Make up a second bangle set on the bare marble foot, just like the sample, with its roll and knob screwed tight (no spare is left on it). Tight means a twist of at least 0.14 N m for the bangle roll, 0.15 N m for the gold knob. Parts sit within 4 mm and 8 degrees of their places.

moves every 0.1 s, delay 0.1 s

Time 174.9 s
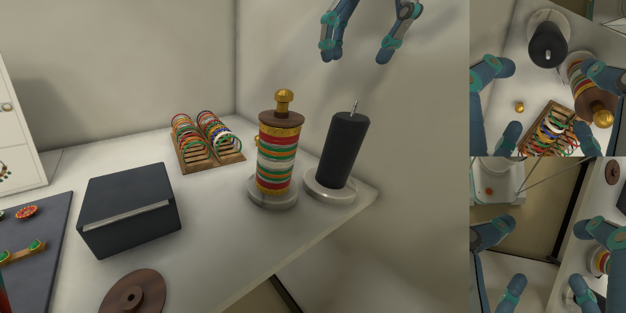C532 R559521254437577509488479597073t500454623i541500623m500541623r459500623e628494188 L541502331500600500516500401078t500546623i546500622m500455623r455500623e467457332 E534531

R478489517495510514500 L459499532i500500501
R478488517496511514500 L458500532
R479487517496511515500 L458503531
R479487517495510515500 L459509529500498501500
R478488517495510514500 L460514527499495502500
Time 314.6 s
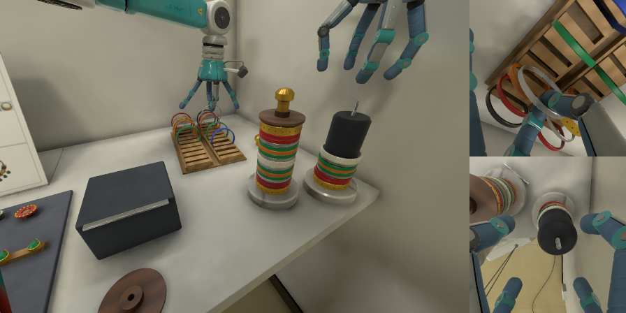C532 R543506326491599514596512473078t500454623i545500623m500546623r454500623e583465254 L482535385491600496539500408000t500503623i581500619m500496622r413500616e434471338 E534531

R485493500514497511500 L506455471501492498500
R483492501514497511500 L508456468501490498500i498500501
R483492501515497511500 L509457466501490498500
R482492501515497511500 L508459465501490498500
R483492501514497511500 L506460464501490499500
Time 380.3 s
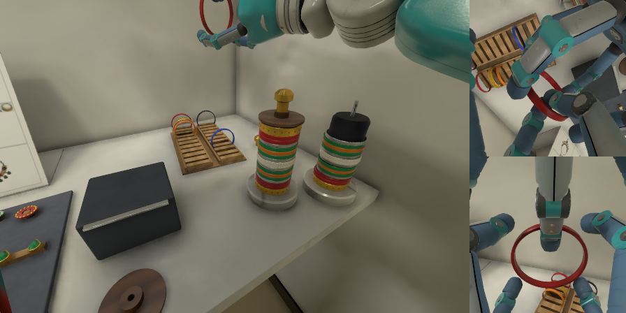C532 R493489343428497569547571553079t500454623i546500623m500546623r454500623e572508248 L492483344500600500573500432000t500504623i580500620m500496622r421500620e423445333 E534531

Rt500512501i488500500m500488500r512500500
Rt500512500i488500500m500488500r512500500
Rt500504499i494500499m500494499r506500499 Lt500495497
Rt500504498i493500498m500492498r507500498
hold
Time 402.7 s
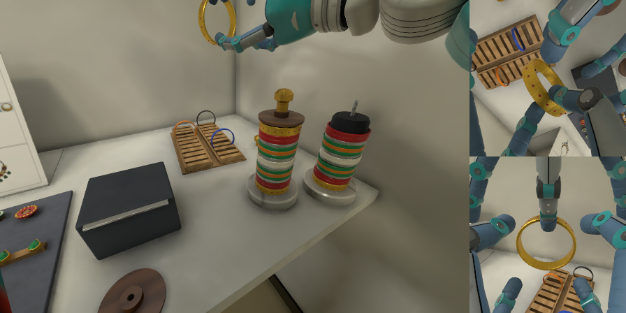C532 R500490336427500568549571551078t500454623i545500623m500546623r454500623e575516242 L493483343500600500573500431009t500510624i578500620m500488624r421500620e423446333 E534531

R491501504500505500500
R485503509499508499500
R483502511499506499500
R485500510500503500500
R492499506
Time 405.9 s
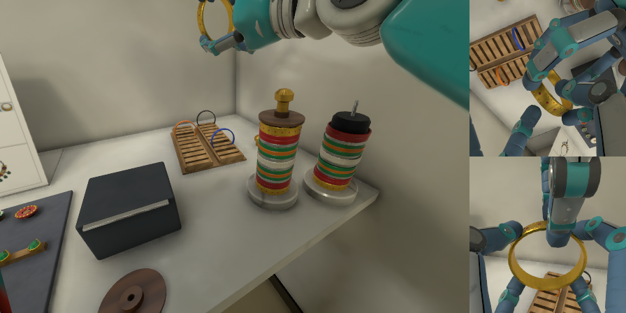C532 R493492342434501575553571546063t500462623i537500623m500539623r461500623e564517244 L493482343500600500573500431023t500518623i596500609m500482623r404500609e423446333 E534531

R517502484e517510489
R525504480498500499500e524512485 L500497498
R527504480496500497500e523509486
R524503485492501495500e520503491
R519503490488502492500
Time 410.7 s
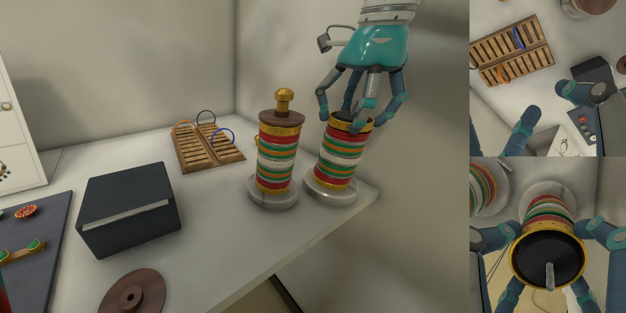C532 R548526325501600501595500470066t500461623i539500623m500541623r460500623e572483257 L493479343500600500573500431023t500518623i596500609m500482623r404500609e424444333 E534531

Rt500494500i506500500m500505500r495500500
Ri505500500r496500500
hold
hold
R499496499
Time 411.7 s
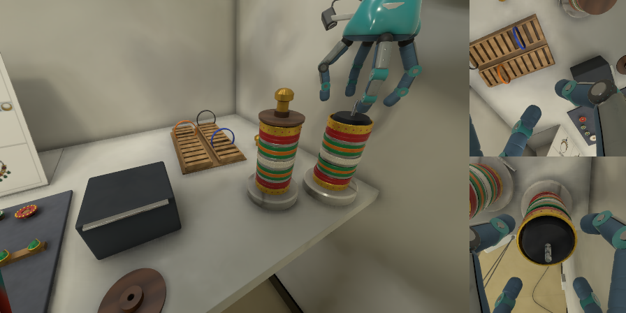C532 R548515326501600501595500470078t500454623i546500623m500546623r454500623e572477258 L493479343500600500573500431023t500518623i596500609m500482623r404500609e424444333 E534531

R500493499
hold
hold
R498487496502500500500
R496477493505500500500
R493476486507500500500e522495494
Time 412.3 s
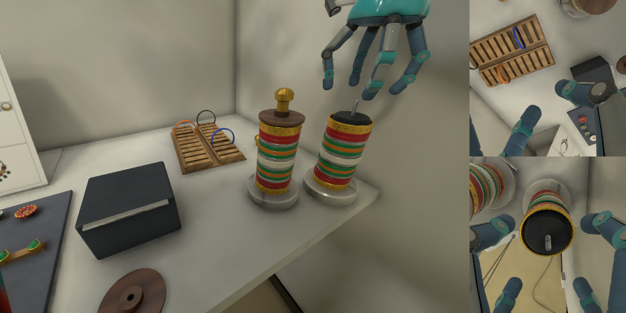C532 R548510325501600504595501470078t500454623i546500623m500546623r454500623e574475257 L493479343500600500573500431023t500518623i596500609m500482623r404500609e424444333 E534531

R491479480507500500500e528491491
R490482479507500500500e525491491
R489485481506500500500e517495493
R493490488
hold
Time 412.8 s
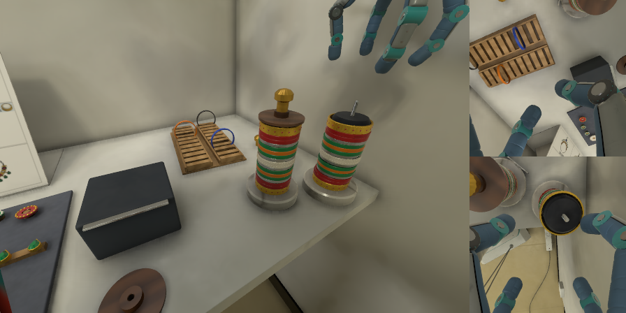C532 R543502316501599516595504470078t500454623i546500623m500546623r454500623e585472254 L493479343500600500573500431023t500518623i596500609m500482623r404500609e424444333 E534531

hold
hold
R499498498 L500498499 B500500501
B495500508
R500498499 B486500520
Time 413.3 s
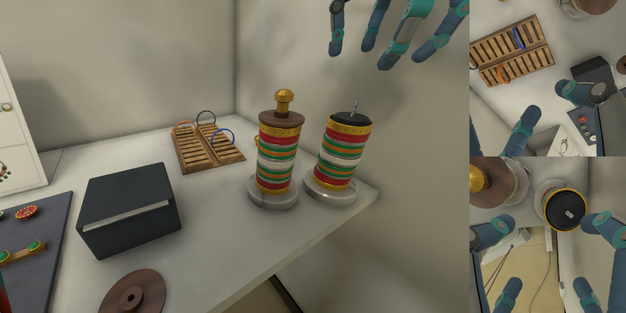C532 R543501315501599516595504470078t500454623i546500623m500546623r454500623e585472253 L493479343500600500573500431023t500518623i596500609m500482623r404500609e423444332 E534531

R498497498501500500500 L497497497 B476499537
R496497497 B467499553
R497498498 B459499565
L499499499 B453500577
R499499500 L498499499500499500500 B449500586
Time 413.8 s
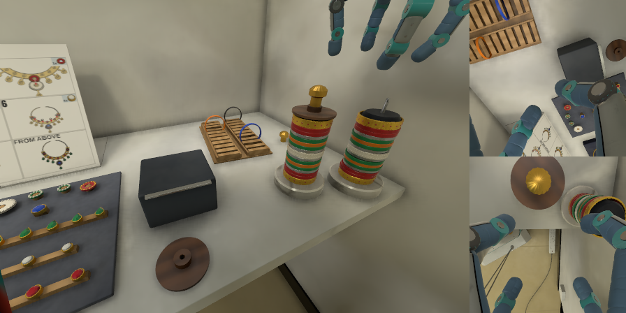C532 R543501316500599516595505470078t500454623i546500623m500546623r454500623e583473253 L493479343500600500573500431023t500518623i596500609m500482623r404500609e420444329 E534531

B447501594
B447502597
L500498500 B450503596
B455505591
B461506584
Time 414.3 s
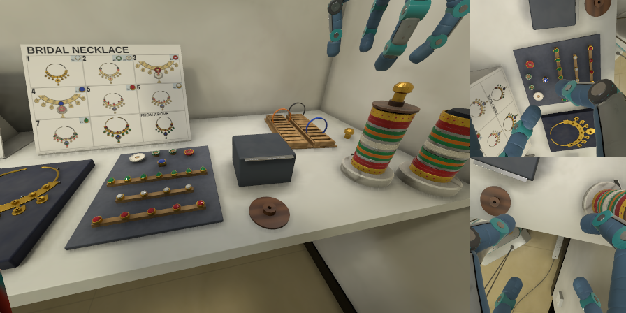C532 R543501316501599516595504470078t500454623i546500623m500546623r454500623e583473254 L492479343500600500573500432023t500518623i596500609m500482623r404500609e420445330 E534531

B469508573
B478509560
B487510547
R501499501 L501499501 B495511534
R501499500 B499512525
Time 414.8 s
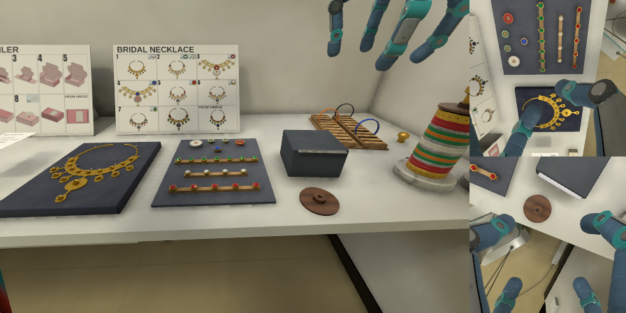C532 R543501316501599517595504470078t500454623i546500623m500546623r454500623e585473254 L492479343500600500573500432023t500518623i596500609m500482623r404500609e423445333 E534531

L502499500 B500513523
B500514529
B501515536
L498498499 B502516544
B502518549
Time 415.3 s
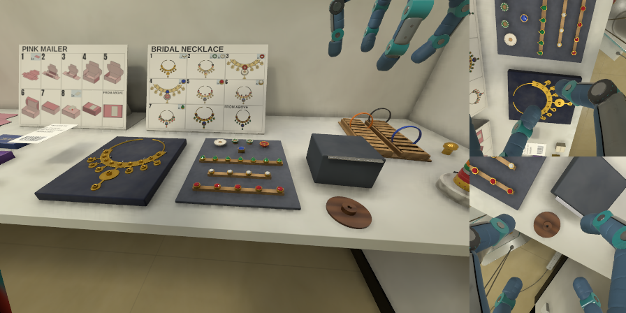C532 R543501316501599517595504470078t500454623i546500623m500546623r454500623e585473256 L493479343500600500573500432023t500518623i596500609m500482623r404500609e421445332 E534531

R500499501 B502520555
L499498499 B503522561
B504525562
B503528559
B503531557
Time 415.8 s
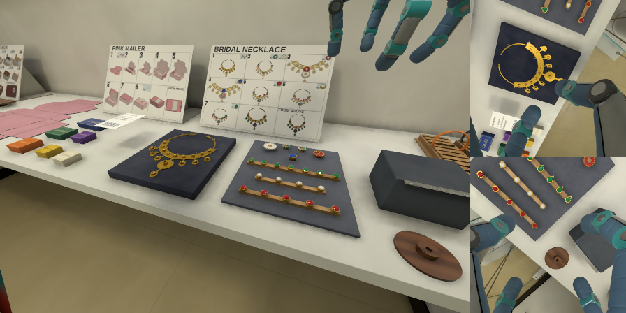C532 R543501316501599516595504470078t500454623i546500623m500546623r454500623e585473254 L492479343500600500573500432023t500518623i596500609m500482623r404500609e423445333 E534531

B503534556
R499498500 B503537553
B503540551
B502542546
B501545539
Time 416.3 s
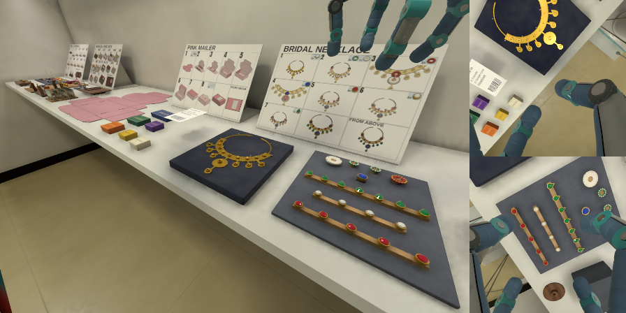C532 R543501316501599516595504470078t500454623i546500623m500546623r454500623e584472256 L492479343500600500573500432023t500518623i596500609m500482623r404500609e421445331 E534531

B501548532
B502550530
B503551531
B504552524
B505553521
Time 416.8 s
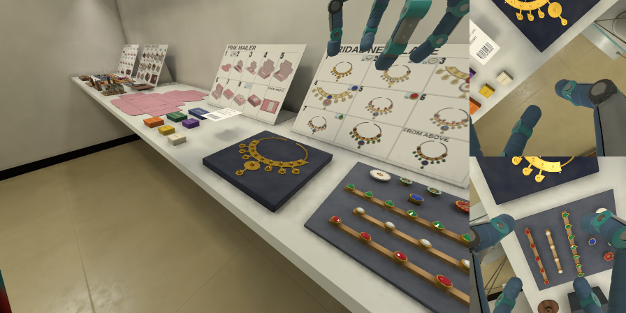C532 R543501316501599516595504470078t500454623i546500623m500546623r454500623e585472254 L492479343500600500573500432023t500518623i596500609m500482623r404500609e422444332 E534531

hold
L500499501500501500500
R502499499
hold
hold
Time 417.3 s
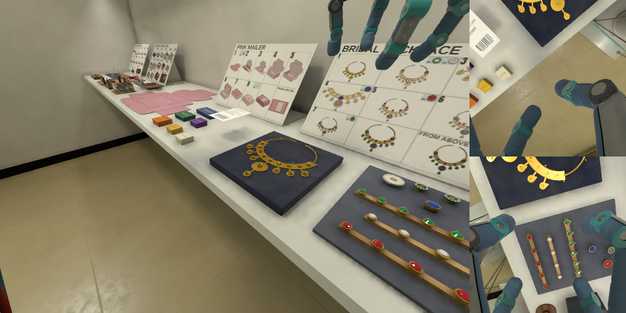C532 R543501316501599516595504470078t500454623i546500623m500546623r454500623e585472253 L493479344500600500573500431023t500518623i596500609m500482623r404500609e423444332 E534531

hold
hold
hold
hold
hold
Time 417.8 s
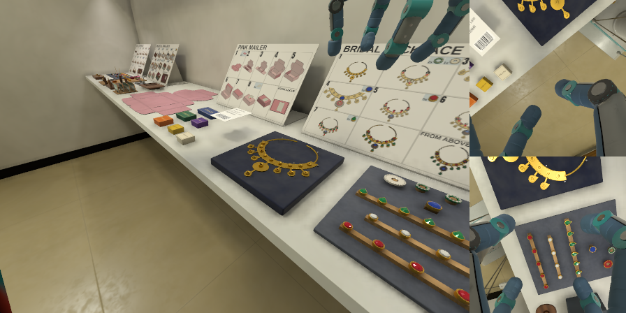C532 R543501315501599516595504470078t500454623i546500623m500546623r454500623e585472253 L493479344500600500573500431023t500518623i596500609m500482623r404500609e423444332 E534531

B500500500
E488498
E464495
R504498498500501500500 L504498498500501500500 E433491
E401487
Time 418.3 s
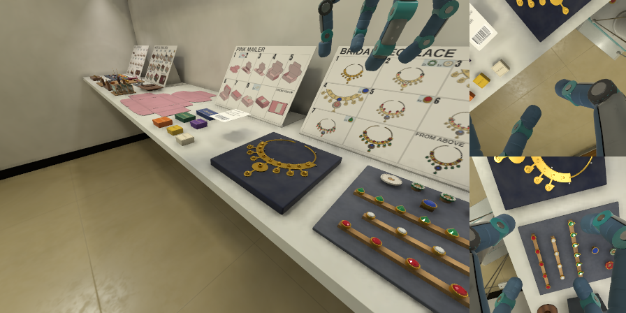C531 R535501319499599517597504478078t500454623i546500623m500546623r454500623e584473261 L483479343500600500578500438023t500518623i596500609m500482623r404500609e416445327 E529531

L500499499 E375483
R495497496 L495498496 E356481
R496498498 L496498497 E347479
R498499501 E347480
E357481
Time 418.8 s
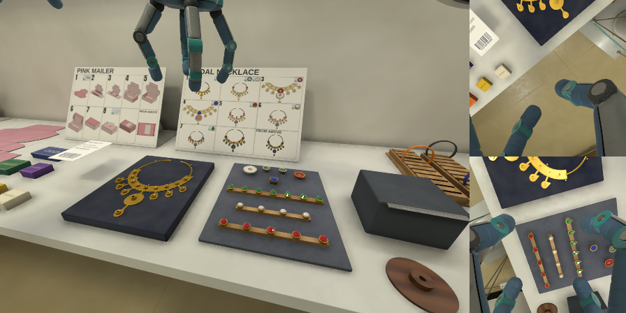C526 R466504319489599512588505547078t500454623i546500623m500546623r454500623e540475307 L411482303500600500600500504023t500518623i596500609m500482623r404500609e371447245 E488525

E377483
E405487
E438492
hold
hold
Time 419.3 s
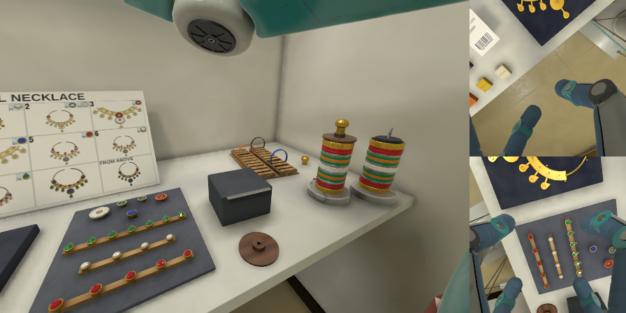C521 R422505286484599504549505587078t500454623i546500623m500546623r454500623e491477316 L384483243500600500582500557023t500518623i596500609m500482623r404500609e382449173 E456521

hold
hold
hold
hold
R503499500500499500500t500501500i499500500m500499500r501500500
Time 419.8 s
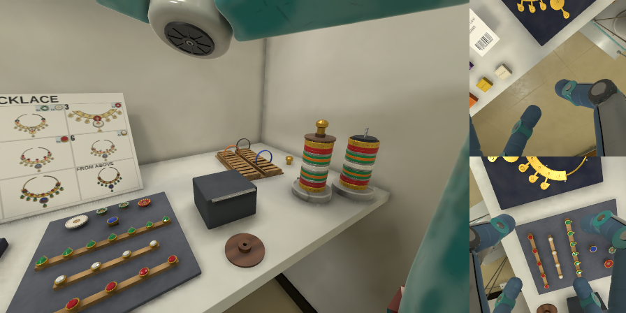C521 R420506284484599503546505589078t500454623i546500623m500546623r454500623e489477315 L384484240500600500580500560023t500518623i596500609m500482623r404500609e383449170 E454521

R515504504500498500500t500509500i491500500m500491500r509500500e511499515
R528509508500498499500t500512500i488500500m500488500r512500500e519499525 L501498499
R538513512500497498500t500512500i488500500m500488500r512500500e528501532
R542517514500496497500t500501500i498500500m500498500r502500500e529507530
R544518514500496497500t500505499i492500498m500492498r508500498e533513529
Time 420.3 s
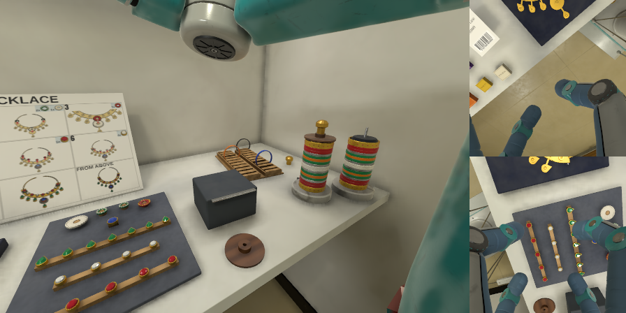C521 R433511289486599503542503590055t500466623i535500623m500535623r465500623e500478328 L384484240500600500580500560023t500518623i596500609m500482623r404500609e383449170 E454521

R545518513499496497500t500502500i498500500m500498500r503500500
R546517514499496497500t500505499i494500499m500494499r506500499e536507525
R547517516500496497500t500502501i499500501m500498501r501500501e539500524
R548517517500496497500t500502500i497500500m500497500r503500500e543504522
R548517516500496497500t500504499i494500499m500494499r506500499e543508518
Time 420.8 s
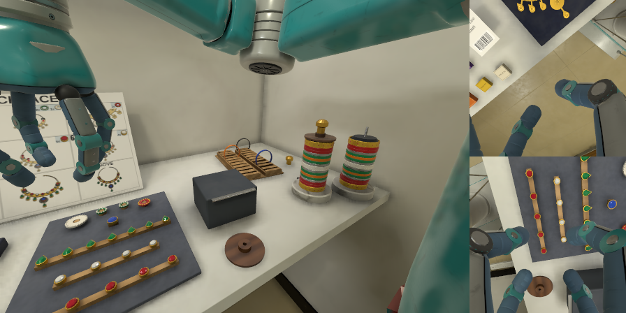C521 R458522297491600502535502593047t500470623i530500623m500530623r470500623e521482342 L384483240500600500580500560023t500518623i596500609m500482623r404500609e383449170 E454521

R549517515500496497500t500501500i499500500m500500501r501500500
R549517515499496496500m500501501
R549517516499496496500r497500501
R549518515500496497500m500501500
R546520514500496497500
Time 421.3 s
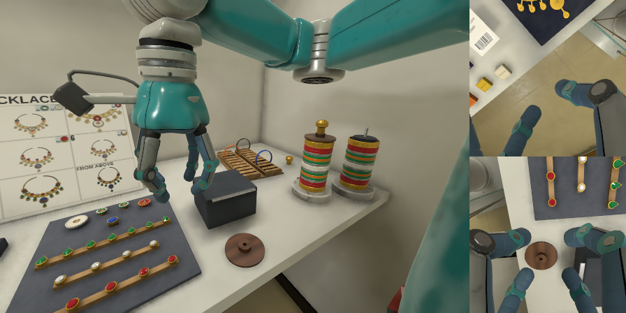C521 R485532306496600500528501596044t500471623i529500623m500529624r471500623e549486349 L384483240500600500580500560023t500518623i596500609m500482623r404500609e383449170 E454521

R540523512500496497500
R531529509500497498500e537512496
R522534506500498499500
R513533504500499499500
R506527502
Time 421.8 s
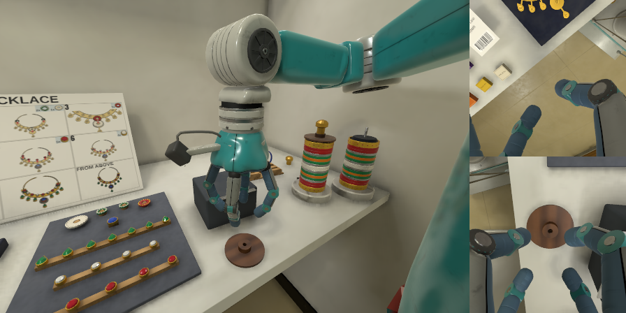C521 R503549312500600500523500597045t500471623i529500623m500529623r471500623e566493347 L384484240500600500580500560023t500518623i596500609m500482623r404500609e383449170 E454521

R502515500
R501504500
hold
hold
R500508502
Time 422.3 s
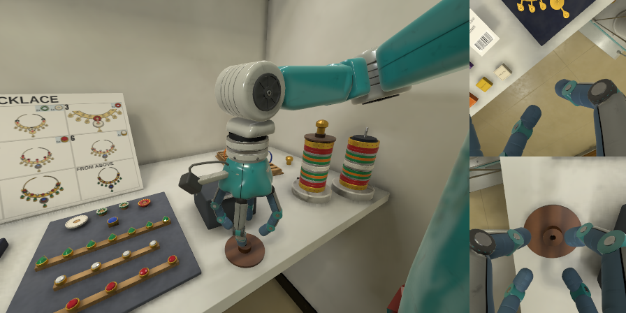C521 R504555312500600500523500597045t500471623i529500623m500529623r471500623e567495346 L384484240500600500580500560023t500518623i596500609m500482623r404500609e383449170 E454521

R500517504
R500520503
R500519502
R500516501
R501512501
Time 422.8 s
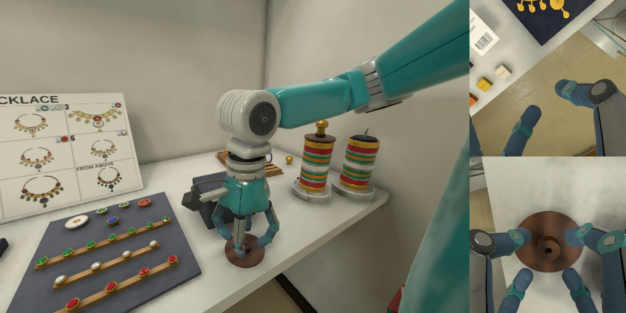C521 R503565314500600500523500597045t500471623i529500623m500529623r471500623e568500345 L384484240500600500580500560023t500518623i596500609m500482623r404500609e383449170 E454521

R501506500
hold
Rt500499500m500501500
hold
Rt500504500i497500500m500496500r504500500
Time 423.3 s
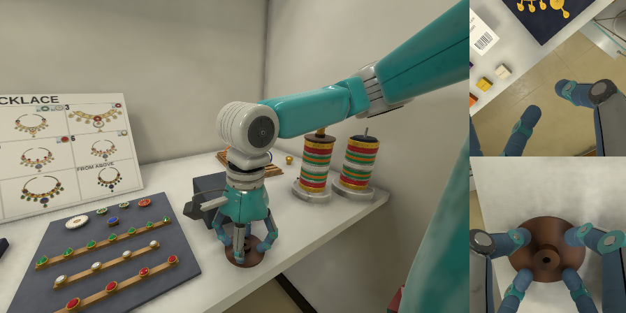C521 R503567314500600500523500597044t500471623i529500623m500529623r470500623e568501345 L384484240500600500580500560023t500518623i596500609m500482623r404500609e383449170 E454521

Rt500511500i489500500m500489500r511500500
Rt500511500
Rt500512500i489500500m500488500r512500500
Rt500505500i495500500m500493500r510500500
Rt500505500i496500500r505500500
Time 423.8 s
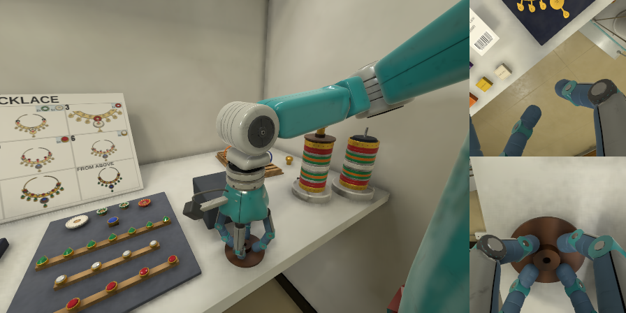C521 R503567314500600500523500597024t500482623i519500623m500519623r480500623e568501345 L384484240500600500580500560023t500518623i596500609m500482623r404500609e383449170 E454521

Rt500501500i497500500m500499500r501500500
R500501501t500504498i495500498m500494497r506500497
R500494501t500508496i491500495m500489495r511500495
R501483502t500510495i488500494m500486493r514500493
R501464501
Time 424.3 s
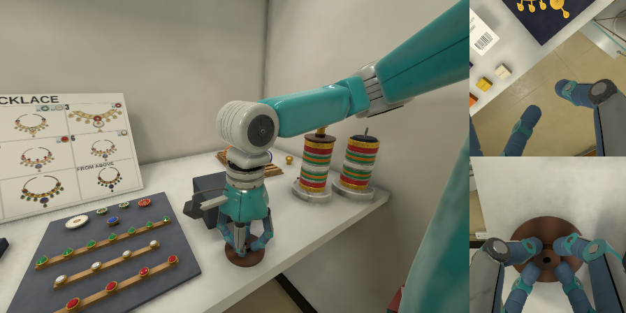C521 R503565314500600500523500597019t500485623i515500622m500517623r482500623e568499345 L384484240500600500580500560023t500518623i596500609m500482623r404500609e383449170 E454521

R502450501i490500495
R502445500
R502444499e499465506
R500444499
R499444500
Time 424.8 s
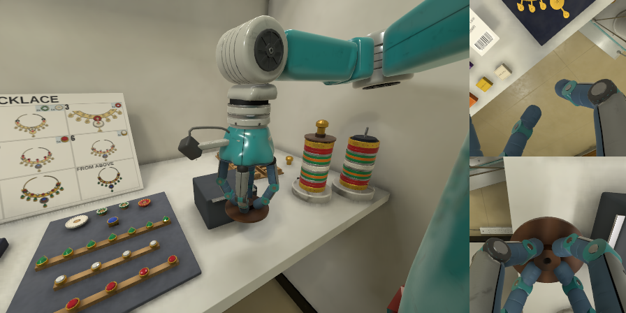C521 R504538315500600500523500597019t500485623i515500622m500517623r482500623e568482348 L384483240500600500580500560023t500518623i596500609m500482623r404500609e383449170 E454521

R501444502
R507446505500499500500
R515454509500496500500
R523462513500492500500
R534475518500488499500
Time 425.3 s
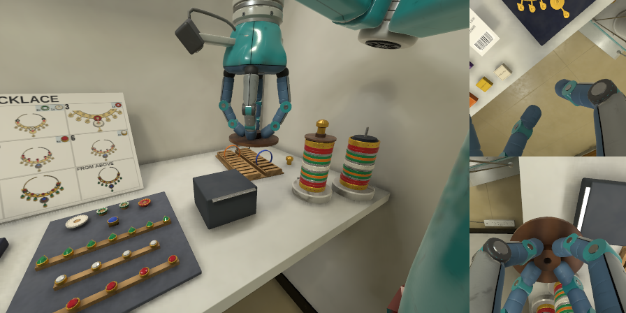C521 R508511318499600500518500598019t500485623i515500622m500517623r482500623e576466346 L384483240500600500580500560023t500518623i596500609m500482623r404500609e383449170 E454521

R541486522500484499500
R544494525500483500500
R544498528500483500500
R543498529500482500500
R543497529500482499500
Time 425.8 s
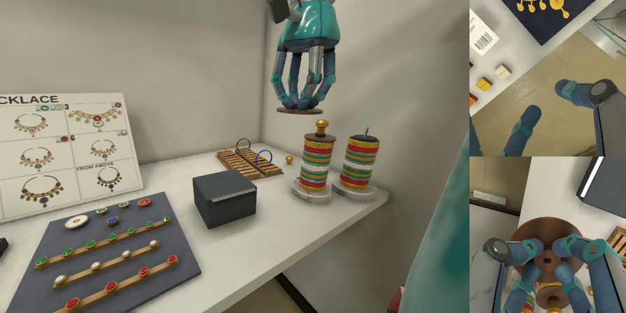C521 R528506330500600500492500600019t500485623i515500622m500517623r482500623e601451329 L384483240500600500580500560023t500518623i596500609m500482623r404500609e383449170 E454521

R544497529500482499500
R545497529500483500500e515479463
R545498528500483500500e512488471
R544499527501482500500e509493479
R545500528501482500500m499486494r514501494
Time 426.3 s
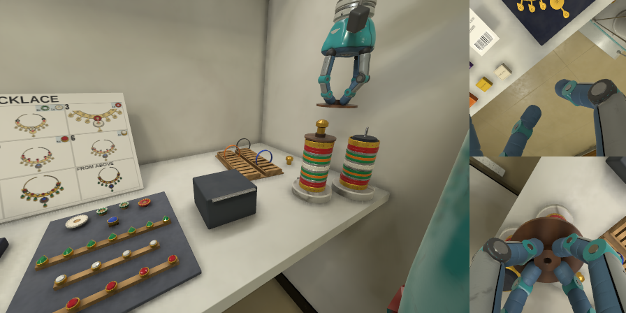C521 R554505348500600499458500591019t500485623i515500622m500517623r482500623e612436305 L384483240500600500580500560023t500518623i596500609m500482623r404500609e383449170 E454521

R547501529500482500500i491501496m499486494r514501494
R547501528500483499500i491501496m499486494r513501494
R545501527501483499500i491501496m499486493r513501494
R534513521501486499500i490501496m498486493r513501494
R522527513500491500500i490501496m498486493r513501494
